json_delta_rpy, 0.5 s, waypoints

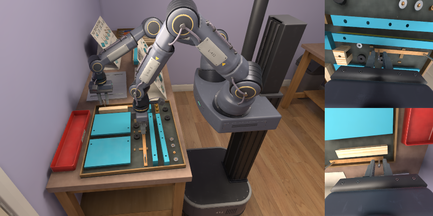R 659 -79 49, 0 0 -100, 100 2 0, 22. L 455 148 49, -1 0 -100, -2 100 0, 22. Base. Camera 430 837 713, -7 -78 -62, -100 9 0

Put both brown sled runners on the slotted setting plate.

{"right": {"position": {"x": 0.2, "y": 0.2, "z": 0.3}, "grip": 0.00}, "left": {"position": {"x": -0.5, "y": -0.1, "z": 0.3}, "rotation": {"roll": -0.3, "pitch": -0.4, "yaw": 0.0}, "grip": 0.00}, "base": {"forward": 0.1, "left": -0.1, "turn_left": 0.0}}
